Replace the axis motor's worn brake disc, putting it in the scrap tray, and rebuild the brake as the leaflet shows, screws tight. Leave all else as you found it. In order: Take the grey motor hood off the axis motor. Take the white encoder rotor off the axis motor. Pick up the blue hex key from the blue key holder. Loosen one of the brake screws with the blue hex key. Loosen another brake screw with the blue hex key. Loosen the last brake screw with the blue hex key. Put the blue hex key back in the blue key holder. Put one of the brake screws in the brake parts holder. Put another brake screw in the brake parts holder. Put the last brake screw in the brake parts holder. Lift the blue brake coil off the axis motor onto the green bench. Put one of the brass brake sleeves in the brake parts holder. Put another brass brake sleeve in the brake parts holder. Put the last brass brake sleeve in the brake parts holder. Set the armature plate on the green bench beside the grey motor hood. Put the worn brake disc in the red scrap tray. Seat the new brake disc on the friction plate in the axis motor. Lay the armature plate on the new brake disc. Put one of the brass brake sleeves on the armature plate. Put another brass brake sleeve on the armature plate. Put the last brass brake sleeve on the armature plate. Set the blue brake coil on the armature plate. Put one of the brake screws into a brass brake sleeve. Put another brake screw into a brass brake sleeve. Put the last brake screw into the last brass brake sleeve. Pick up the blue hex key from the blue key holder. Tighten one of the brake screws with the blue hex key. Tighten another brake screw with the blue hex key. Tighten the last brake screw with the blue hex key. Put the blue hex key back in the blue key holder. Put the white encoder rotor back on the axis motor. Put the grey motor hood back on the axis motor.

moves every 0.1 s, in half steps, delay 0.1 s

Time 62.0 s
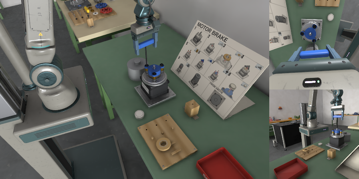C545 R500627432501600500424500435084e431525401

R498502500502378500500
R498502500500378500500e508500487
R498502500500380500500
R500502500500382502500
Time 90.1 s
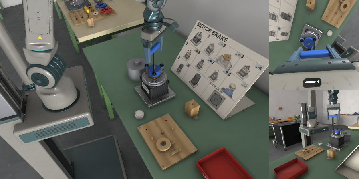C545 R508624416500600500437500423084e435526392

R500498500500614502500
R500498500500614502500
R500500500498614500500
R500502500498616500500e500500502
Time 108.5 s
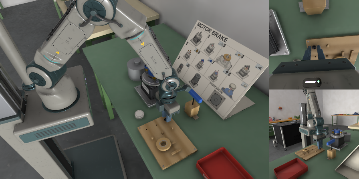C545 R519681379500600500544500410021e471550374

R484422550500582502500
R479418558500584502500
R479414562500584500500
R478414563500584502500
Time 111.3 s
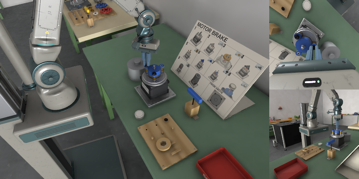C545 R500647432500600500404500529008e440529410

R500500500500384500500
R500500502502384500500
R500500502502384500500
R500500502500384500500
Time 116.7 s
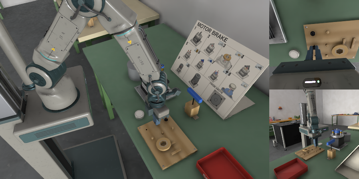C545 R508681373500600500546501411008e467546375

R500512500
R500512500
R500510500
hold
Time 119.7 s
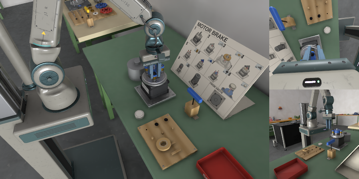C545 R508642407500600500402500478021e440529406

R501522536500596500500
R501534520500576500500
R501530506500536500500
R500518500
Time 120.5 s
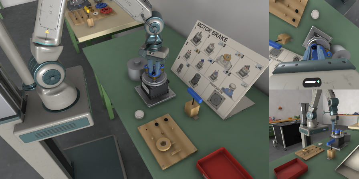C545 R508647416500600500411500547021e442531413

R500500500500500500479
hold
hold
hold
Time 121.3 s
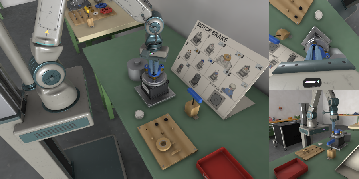C545 R508646416500600499403500523008e443531412

R500502500500384500500
R500502500500384500500
R500502500500384502500
R500502500500384502500
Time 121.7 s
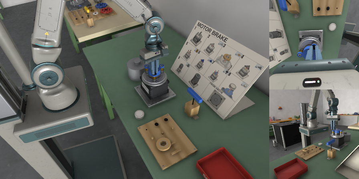C545 R508646416501600500419500441008e443530406

R500502500502384500500
R500502500502384500500
R500502500500384500500
R500502500500386500500
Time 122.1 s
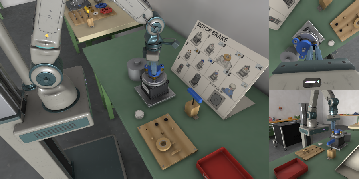C545 R508646416500600500494500400008e445530402

R500502500500386500500
R500502500500384500500
R500502500502384500500
R500502500502384500500
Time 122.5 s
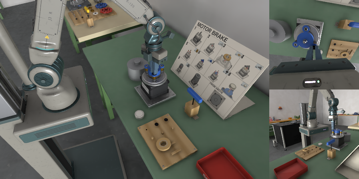C545 R508646416500600500572500431008e446530397

R500502500500384500500
R500502500500384500500
R500502500502384498500
R500502500502384498500
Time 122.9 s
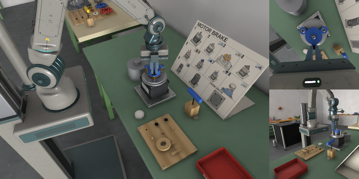C545 R508646416500600500599500511008e447531392

R500502500500384498500
R500502500500384500500
R500500502500384500500
R500496502502384498500
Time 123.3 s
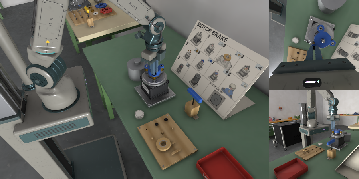C545 R508646416500600500555500583008e448532387

R500496500502410498500
R500496500502458500500
R500498502500490500500
R500500500
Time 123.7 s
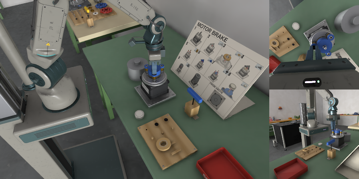C545 R508646416500600500496500600008e449532382

hold
R500494500
R500482500
R497468491500524500500
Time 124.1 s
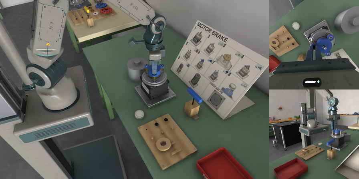C545 R508645416500600500496500600008e449532382

R494458473500564500500
R491476454500592502500
R487516439500600502500
R485552427500602502500
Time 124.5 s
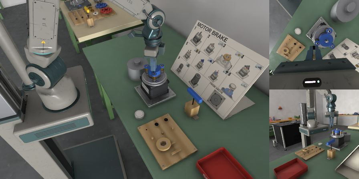C545 R507639411500600500536500593008e442529384

R482568420500602502500
R478572416498602500500
R478572416498602502500
R480572416498602502500
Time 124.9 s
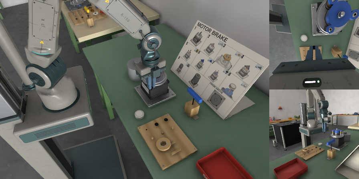C545 R503652394500600501591500541008e445530382

R480572416498602500500
R481568422498602500500
R482560431498602500500
R486554443498600502500
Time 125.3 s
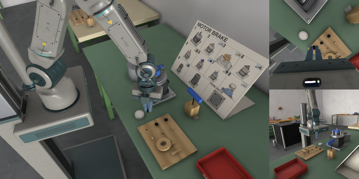C545 R499668376500600500594500466008e453535378

R490548458500600502500
R495540477498578500500
R497530491498538500500
R498518500
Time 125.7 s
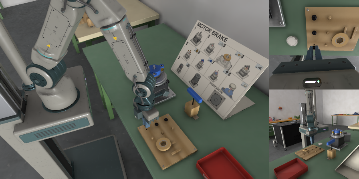C545 R497678367500600500550500413008e462541378

hold
hold
hold
R500500500
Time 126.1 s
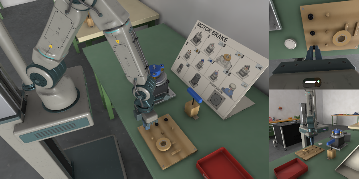C545 R497681367500600500546500411008e464542378

R500502500
R500506502
R500508502
R500510500
R500512500
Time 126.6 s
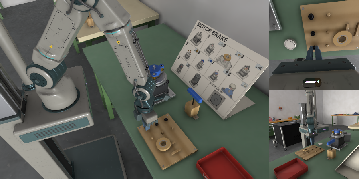C545 R497682367500600500546500411008e464543377

R500512500
hold
hold
R500500500
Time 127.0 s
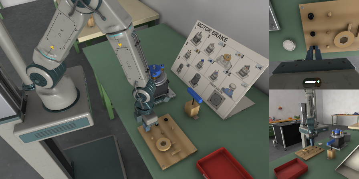C545 R497684367500600500546500411008e466544377

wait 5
R500500500500502500513
hold
hold
hold
R500496500
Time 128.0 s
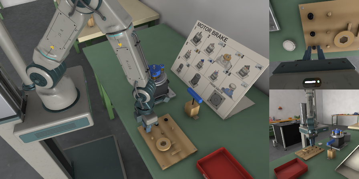C545 R497684367500600500546500411021e466544377

R500488500
R503472509
R505454521
R508440540500498500540
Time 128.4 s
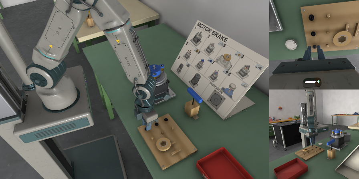C545 R498679368500600500545500411021e464542378

R514430557500498500540
R516426567500500500540
R516424569500500500513
R516424567
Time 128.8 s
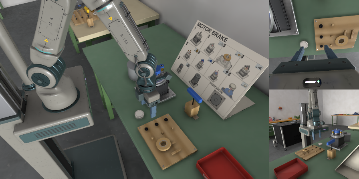C545 R500664381500600500546500411074e453534387

R516426567
R516428571
R515432573
R518442580
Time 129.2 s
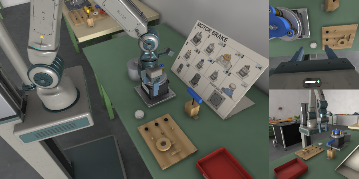C545 R503648396500600499546499411074e442529394

R521458588
R520472594
R520480596
R518498584
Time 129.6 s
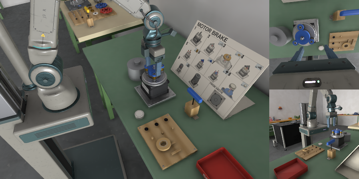C545 R507639415500600499546499411074e439528399

R513526561
R509550536
R504560515
R499554504
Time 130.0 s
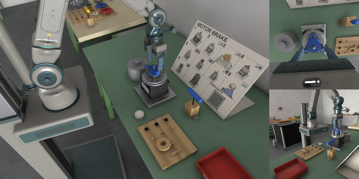C545 R510646427500600499546499411074e445531405

R498538500
R498522498
hold
hold
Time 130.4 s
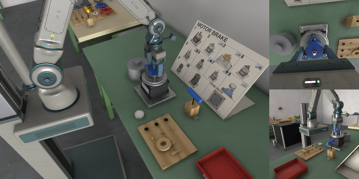C545 R510653427500600500546500411074e450534407

hold
R500500500500500500460
R500500500500500500460
R500500500500500500460
R500500500500500500490
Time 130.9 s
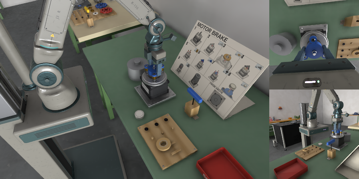C545 R510653427500600500546500411059e450534407

R500492500500500500490
R500478500500500500490
R502458500
R502440500
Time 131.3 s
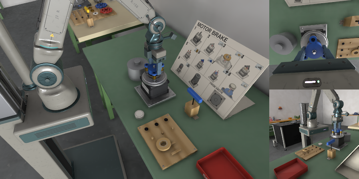C545 R510650427500600500546500411059e449533406

R490432497
R475436490
R450458480
R428486471
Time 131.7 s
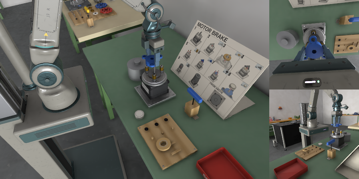C545 R506637425500600500546500411059e440529403

R414510465
R411522462
R418532465
R429544471
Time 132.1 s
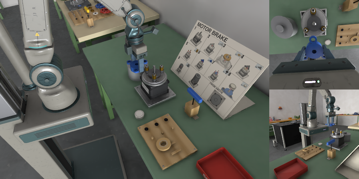C545 R488641418501600500546500411059e427524399

R444562480
R464580486
R481594491
R492602497
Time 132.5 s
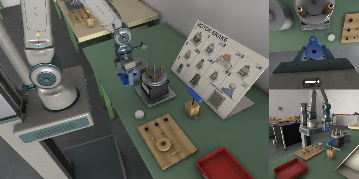C545 R478657414500600500546500411059e429524399

R498598500
R498590500
R498576500
R498560500
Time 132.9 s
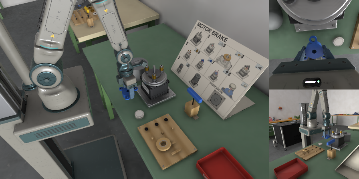C545 R477678414500600500546500411059e451534406

R500542500
R500528500
R500516500
hold
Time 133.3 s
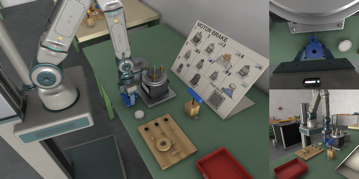C545 R477687414500600500546500411059e462542409

hold
hold
R498496500500502500500
R498500500500502500514
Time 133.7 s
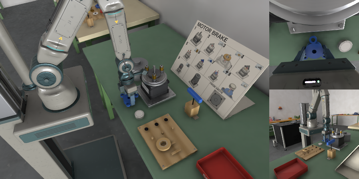C545 R477688414500600500546500411059e463543409

hold
hold
hold
R500496500
R500480500
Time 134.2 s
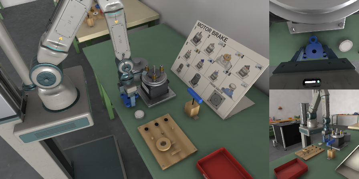C545 R477688414500600500545500411073e463543409

R500458498
R502432498
R502410500
R500398502
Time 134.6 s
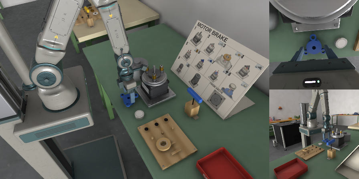C545 R477679413500600500545500411073e454536406

R502394502
R514398504
R523406510
R538422516
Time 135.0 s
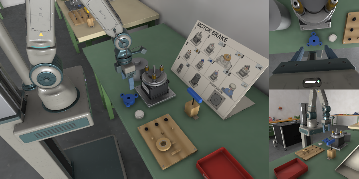C545 R478656414501600500545500411073e432525400

R553436522500500500460
R571454529500500500460
R580468534500500502469
R587480537
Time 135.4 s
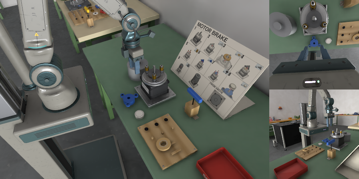C545 R489642418501600500545500411033e428524399

R589488538
R585494537
R582500535
R565518528
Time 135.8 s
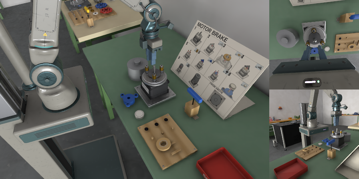C545 R507638427500600500545500411028e441529404

R544540519502500498500
R521556509
R506562501
R500550500
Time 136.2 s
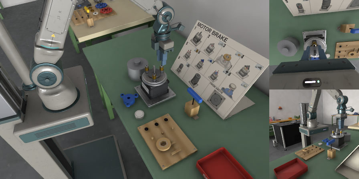C545 R518646431500600500545500411028e452535408

R498532500
R498514500
hold
hold
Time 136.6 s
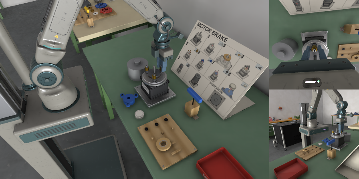C545 R518654431500600500546500411028e456538409

R500500500500500500472
hold
hold
hold
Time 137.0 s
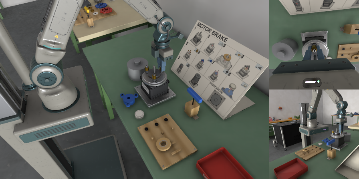C545 R518654431500600500546500411017e456538409

R500484500
R502456500
R502440488
R503442468
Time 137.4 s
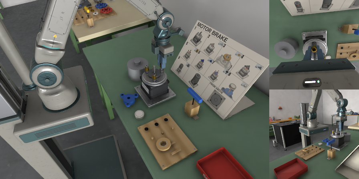C545 R518647431500600500546500411017e454536408

R507464440
R511494413
R511522401
R509540402
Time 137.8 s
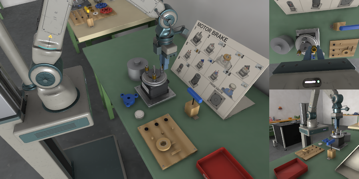C545 R520642416500600501546500411017e450533402

R510554408
R509564412
R509568414
R507568416
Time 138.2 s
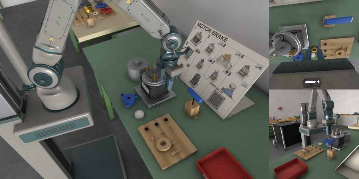C545 R522655397500600501546501411017e457536395

R507568416
R509568416
R508564420
R507558428
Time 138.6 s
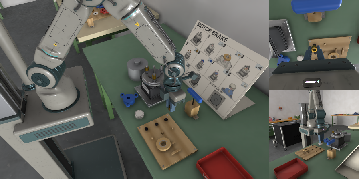C545 R524670378499600501546501411017e467544387

R504552444
R504548460
R503540478
R501530492
